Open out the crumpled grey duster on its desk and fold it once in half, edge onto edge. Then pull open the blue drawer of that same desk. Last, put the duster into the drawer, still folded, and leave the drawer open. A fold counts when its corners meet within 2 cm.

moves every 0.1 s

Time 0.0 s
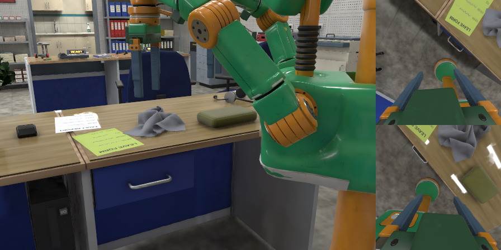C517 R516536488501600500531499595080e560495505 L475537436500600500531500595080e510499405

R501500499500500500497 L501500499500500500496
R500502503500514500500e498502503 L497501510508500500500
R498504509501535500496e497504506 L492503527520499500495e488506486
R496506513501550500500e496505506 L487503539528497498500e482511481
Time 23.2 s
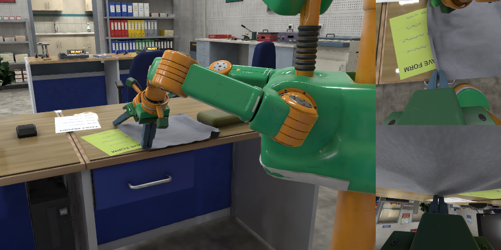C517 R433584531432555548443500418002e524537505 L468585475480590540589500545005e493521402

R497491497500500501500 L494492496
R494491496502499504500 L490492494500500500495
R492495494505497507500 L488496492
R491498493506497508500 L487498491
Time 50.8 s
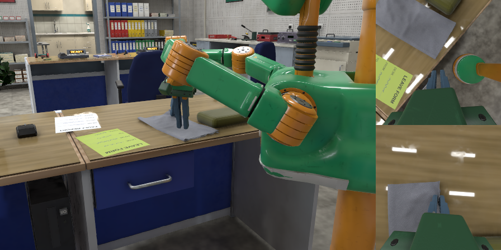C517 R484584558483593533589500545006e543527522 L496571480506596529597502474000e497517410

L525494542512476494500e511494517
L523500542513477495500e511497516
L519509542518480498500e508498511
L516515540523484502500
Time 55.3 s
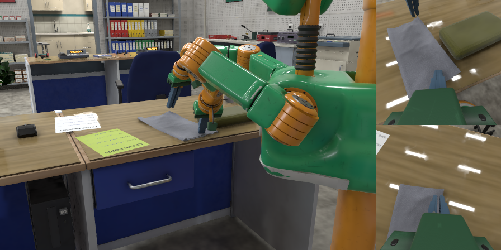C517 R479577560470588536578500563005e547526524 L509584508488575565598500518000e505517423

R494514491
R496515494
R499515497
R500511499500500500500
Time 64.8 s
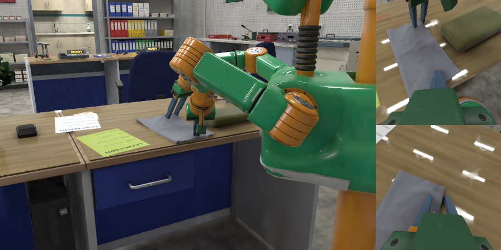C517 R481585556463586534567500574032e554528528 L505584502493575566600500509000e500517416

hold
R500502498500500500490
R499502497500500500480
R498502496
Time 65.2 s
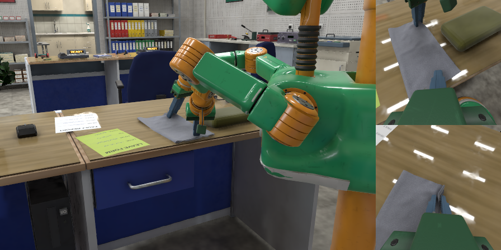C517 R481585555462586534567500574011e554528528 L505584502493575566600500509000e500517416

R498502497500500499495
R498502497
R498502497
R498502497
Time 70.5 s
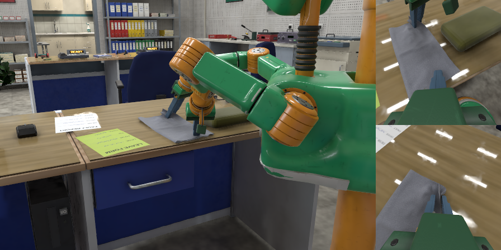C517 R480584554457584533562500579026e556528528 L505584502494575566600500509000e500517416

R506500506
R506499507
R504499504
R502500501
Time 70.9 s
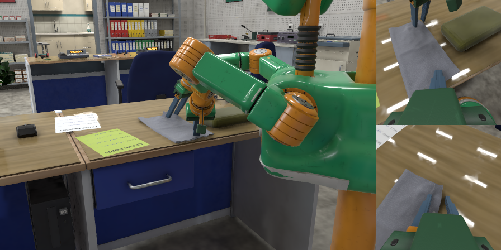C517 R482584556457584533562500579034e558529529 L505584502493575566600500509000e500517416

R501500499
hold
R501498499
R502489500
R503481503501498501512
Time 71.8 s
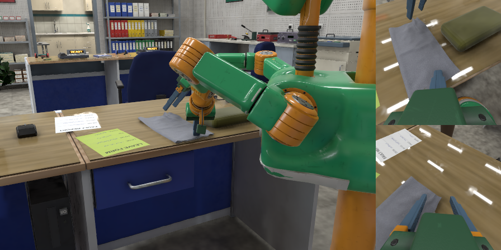C517 R479577563440576527542501591060e563530530 L505584502494575566600500509000e500517416

R492497511505488508500
R497499504502496503500
hold
hold
R501499499
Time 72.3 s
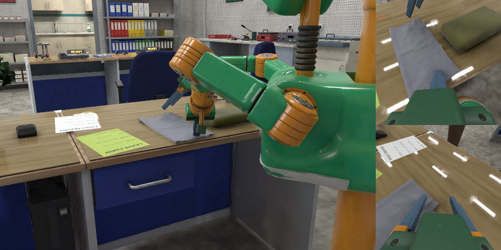C517 R477577565435572524536500593060e564533531 L505584502493575566600500509000e500517416

hold
R500501497499504497483
R499504493497512493500
R499507492496514491480
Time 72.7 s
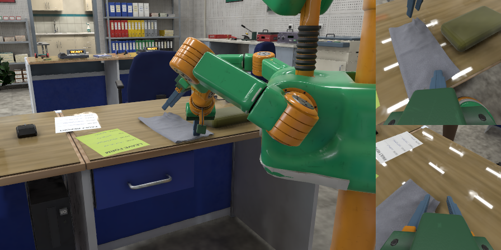C517 R477578563443577529545500589039e561531530 L505584502493575566600500510000e500517416

R500510494497510493500
R500514497499505497500
R501516498500502499500
R501513498
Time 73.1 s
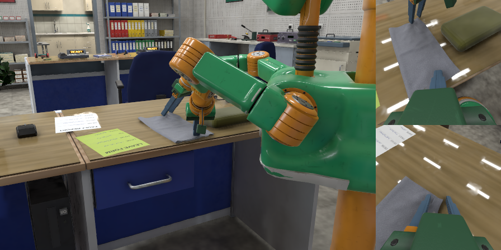C517 R476584562449580531551500586039e556531529 L505584502493575566600500509000e500517416

R501506499
hold
hold
R500501497500500500491
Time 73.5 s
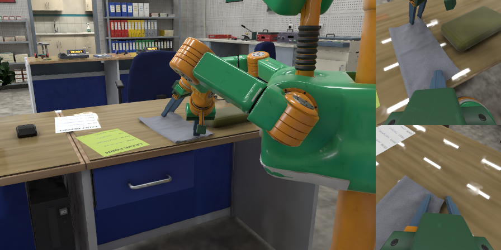C517 R476584562448580531551500586038e556531529 L505584502493575566600500509000e500517416

R499501496500500500482
R498501495
R498501495500500499490
R497501494
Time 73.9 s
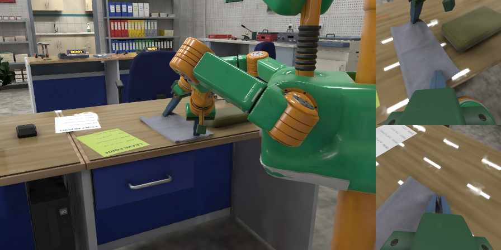C517 R475584561448580531552500586011e556531529 L505584502493575566600500509000e500517416

R497501494500500500496
R498501495
R499501497500500500495
R499502497
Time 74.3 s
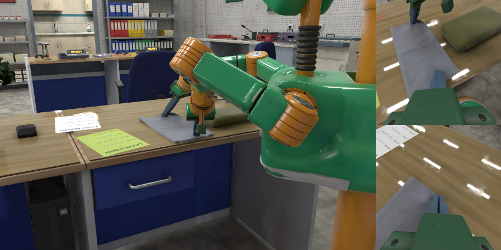C517 R474584559448579532552500585003e555531529 L505584502493575566600500509000e500517416

R499502496
hold
R500500497
R499491494
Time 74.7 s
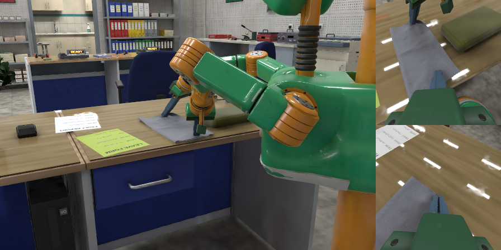C517 R474584558448580531552500585003e555531529 L505584502493575566600500509000e500517416

R497480489e496489497
R496474486e496487496
R496475486e496489496
R498485491e497493497
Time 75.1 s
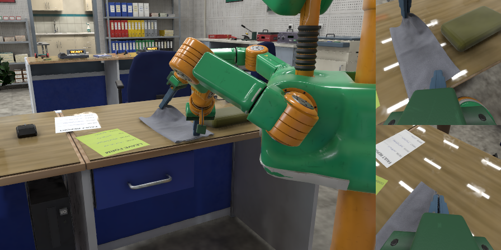C517 R472574554448580532552500585003e554526527 L505584502493575566600500509000e500517416

hold
hold
hold
hold
R496495488
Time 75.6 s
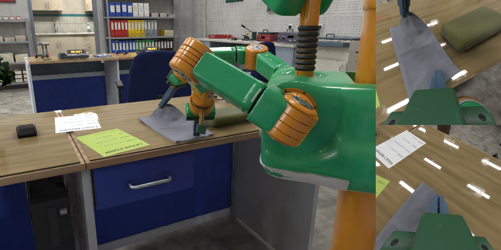C517 R472574553448580531552500586003e554525527 L505584502493575566600500509000e500517416

R492492478500499499500
R490497473498497496500
R491506474496495494500
R493513477496495493500
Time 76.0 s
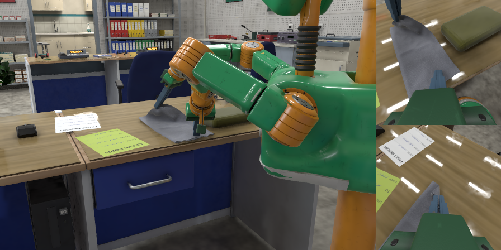C517 R468573544452583528549499587003e549523524 L505584502493575566600500509000e500517416

R494516479496496494500
R496518483
R497518488499499499519
R498511492
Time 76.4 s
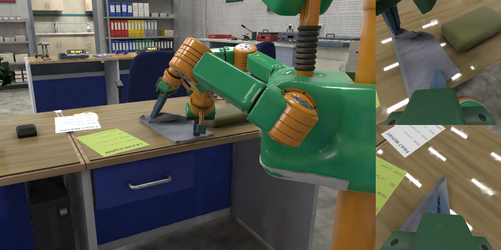C517 R466581537456587523546500589013e544525522 L505584502493575566600500509000e500517416

R498502494500499500520
R497493493
R496487493500500500511
R497481499
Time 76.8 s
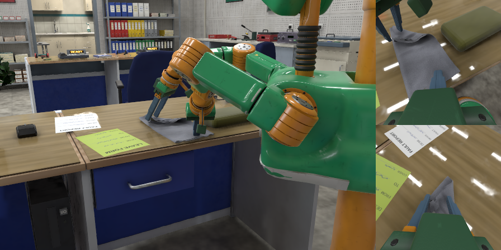C517 R465580535455587523545500589042e542524521 L505584502493575566600500509000e500517416

R498479505
R499486505
hold
hold
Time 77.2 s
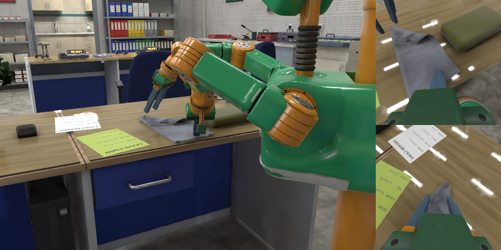C517 R464573537456587523545500589044e541523520 L505584502493575566600500509000e500517416

hold
R506506497501493503466
R510513494502486505463
R510516494502488504500
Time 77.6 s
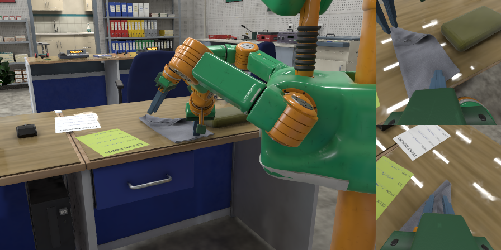C517 R465576536450585519537500593010e547524524 L505584502494575566600500509000e500517416

R506516496501493501500
R502510497
R501504498
hold
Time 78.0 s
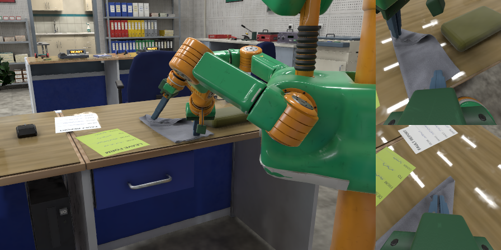C517 R467581535448584517531500595004e549526525 L505584502494575566600500509000e500517416

hold
R501502497
R502505495
R502507496
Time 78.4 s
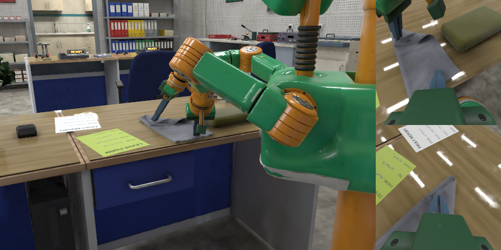C517 R467582534449584517531500595004e549527525 L505584502493575566600500509000e500517416

R501507498
R500504499
hold
hold
R501501499
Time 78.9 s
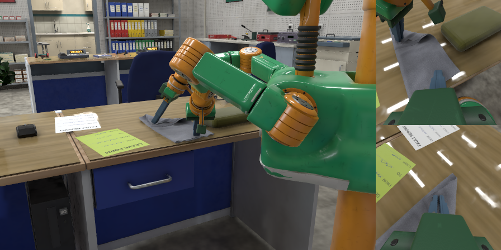C517 R467584534449584517531500595004e549527526 L505584502493575566600500509000e500517416

R501502499500500501509
R500501497
R499500495500500500515
R499500494
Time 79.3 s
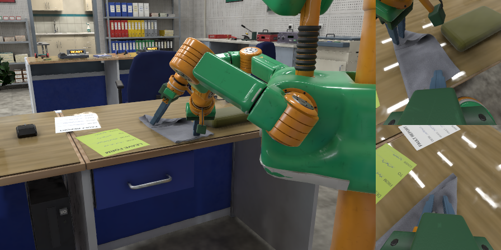C517 R467584533448584517531500595022e549528526 L505584502493575566600500509000e500517416

R499501494
hold
hold
hold
R500500497500500500509
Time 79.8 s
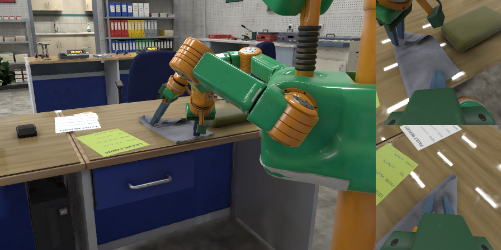C517 R467584531448584517531500595022e549527525 L505584502493575566600500509000e500517416

R499500495500500500518
R498500494
R499500494
hold
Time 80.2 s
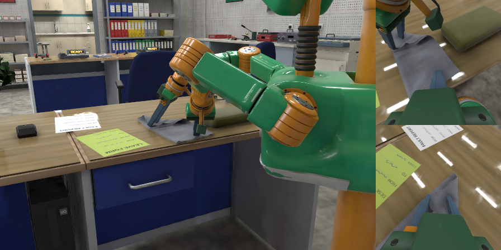C517 R466584529448584517531500595040e548527525 L505584502493575566600500509000e500517416

R500500498
hold
hold
R500500497500500500508
R499499495500500500510e497495497
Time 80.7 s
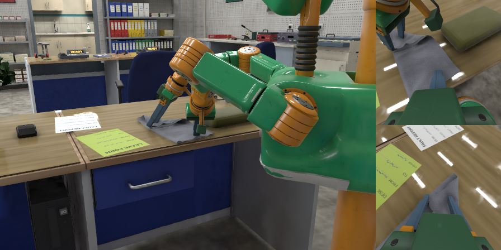C517 R466584529448584517531500595050e548527525 L505584502493575566600500509000e500517416

R498494494e496493496
R498489495e496495497
R498486495
R497487495
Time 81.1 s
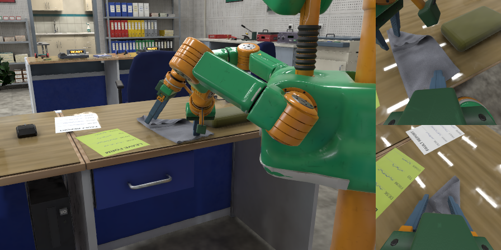C517 R465580527448584517531500595050e547524524 L505584502493575566600500509000e500517416

R498491496
R500497498500500500503
hold
hold
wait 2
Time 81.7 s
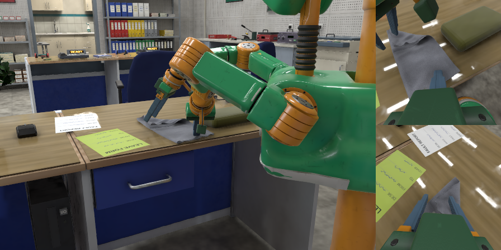C517 R464578527448584517531500595053e546524523 L505584502493575566600500509000e500517416

R503499502500500500476
R506499504500500500460
R507499504500500500460
R507500504501500500470
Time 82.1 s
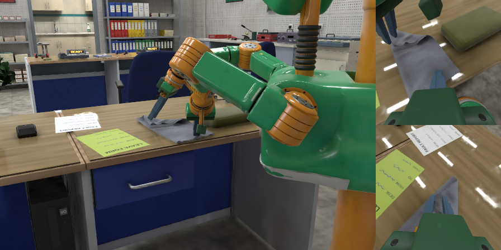C517 R466578528448584516531501595012e548524524 L505584502493575566600500509000e500517416

R506504503
R504509501
R501511497
R499510494
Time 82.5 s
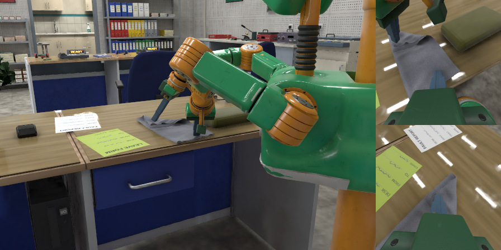C517 R467581529448584517531500595000e549525525 L505584502493575566600500509000e500517416

R498506490
R497502489
R497502489
R498501491
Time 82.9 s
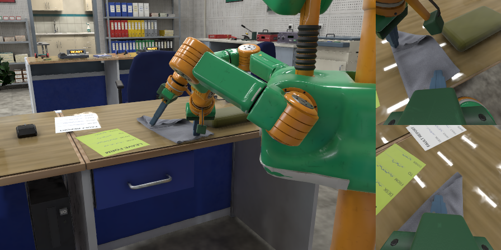C517 R466583525448584517531500595000e547525524 L505584502493575566600500509000e500517416

R500491496
R503479500
R510478502
R519484502500500501500
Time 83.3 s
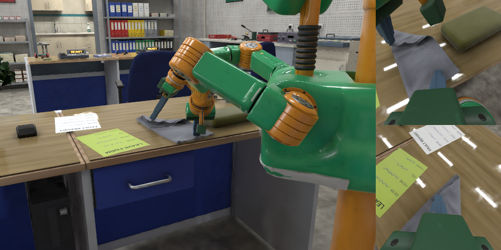C517 R467577525448584517531500595000e549523524 L505584502494575566600500509000e500517416

R529492503501500502500
R537497504501500502500
R541500503501500502500
R542500503
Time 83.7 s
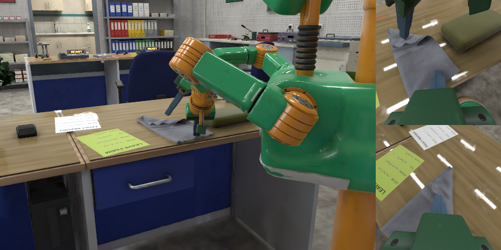C517 R479574526445582518531500595000e564526530 L505584502494575566600500509000e500517416

R541500503501500501500
R538501502501500501500
R524501501
R509501500
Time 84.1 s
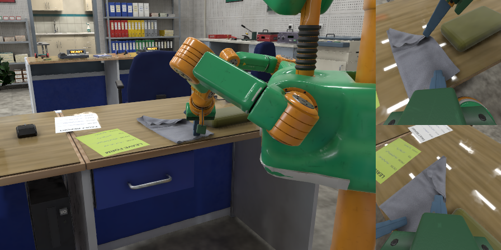C517 R495574527442579519530500595000e578535531 L505584502494575566600500509000e500517416

hold
hold
R501500499
hold
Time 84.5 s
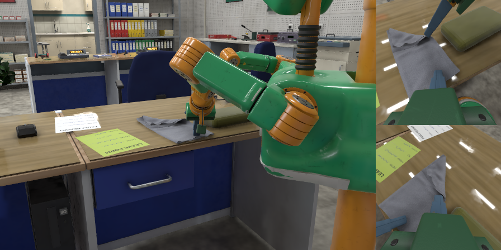C517 R496574527443580519531500595000e578534531 L505584502494575566600500509000e500517416

R502505499500503501500
R505515498500506502500
R505520499501506502500
R499517502
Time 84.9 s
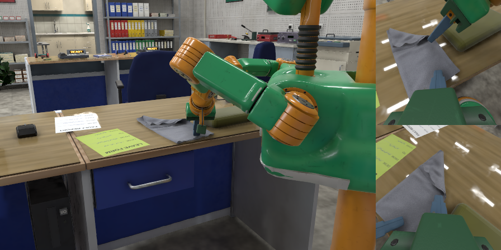C517 R497580527443579523537500593000e579537531 L505584502493575566600500509000e500517416

R493511506500501500500
R488505510
R486500515500503500500
R486498519499508499500
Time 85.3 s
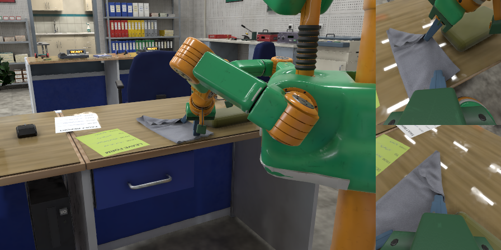C517 R492582533444579525540500592000e576535532 L505584502493575566600500510000e500517416

R485498521499511499500
R485498523500513499500
R485498524500514499500
R485498524499513499500
